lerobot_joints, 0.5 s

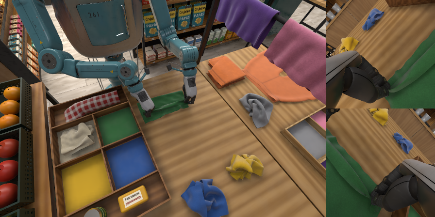R joints 55 4 -68 78 14 -72 57, 547 36 777, 0 0 -100, 98 17 0, 0, tips 15 39 125, 21 47 125, 4 46 125. L joints 26 13 -8 95 15 -74 1, 560 238 778, 0 0 -100, -99 13 0, 0, tips 12 -40 124, 21 -47 125, 5 -49 125. Torso joints 275. Base. Camera 889 -71 1379, -47 26 -85, 42 91 4
{"right_j1.pos": 55.2, "right_j2.pos": 4.4, "right_j3.pos": -68.1, "right_j4.pos": 77.8, "right_j5.pos": 13.7, "right_j6.pos": -72.0, "right_j7.pos": 56.8, "right_grip.pos": 0, "right_thumb_x.pos": 14.6, "right_thumb_y.pos": 38.8, "right_thumb_z.pos": 124.5, "right_index_x.pos": 21.5, "right_index_y.pos": 47.1, "right_index_z.pos": 124.6, "right_middle_x.pos": 3.5, "right_middle_y.pos": 46.2, "right_middle_z.pos": 125.3, "left_j1.pos": 26.2, "left_j2.pos": 12.6, "left_j3.pos": -7.5, "left_j4.pos": 95.2, "left_j5.pos": 14.5, "left_j6.pos": -73.6, "left_j7.pos": 1.3, "left_grip.pos": 0, "left_thumb_x.pos": 11.8, "left_thumb_y.pos": -40.0, "left_thumb_z.pos": 124.0, "left_index_x.pos": 21.3, "left_index_y.pos": -47.4, "left_index_z.pos": 124.7, "left_middle_x.pos": 4.8, "left_middle_y.pos": -49.5, "left_middle_z.pos": 124.5, "t1.pos": 275.1, "forward.pos": 0.0, "left.pos": 0.0, "turn_left.pos": 0.0}

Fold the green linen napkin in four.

{"right_j1.pos": 55.6, "right_j2.pos": 3.9, "right_j3.pos": -67.8, "right_j4.pos": 75.9, "right_j5.pos": 14.0, "right_j6.pos": -70.8, "right_j7.pos": 56.2, "right_grip.pos": 6, "right_thumb_x.pos": 15.4, "right_thumb_y.pos": 31.9, "right_thumb_z.pos": 123.5, "right_index_x.pos": 21.1, "right_index_y.pos": 62.4, "right_index_z.pos": 125.7, "right_middle_x.pos": 3.4, "right_middle_y.pos": 64.2, "right_middle_z.pos": 125.3, "left_j1.pos": 27.0, "left_j2.pos": 12.4, "left_j3.pos": -7.7, "left_j4.pos": 93.8, "left_j5.pos": 14.4, "left_j6.pos": -73.0, "left_j7.pos": 1.2, "left_grip.pos": 5, "left_thumb_x.pos": 15.8, "left_thumb_y.pos": -32.2, "left_thumb_z.pos": 124.0, "left_index_x.pos": 21.2, "left_index_y.pos": -61.7, "left_index_z.pos": 125.8, "left_middle_x.pos": 3.7, "left_middle_y.pos": -62.6, "left_middle_z.pos": 124.6, "t1.pos": 275.1, "forward.pos": 0.0, "left.pos": 0.0, "turn_left.pos": 0.0}
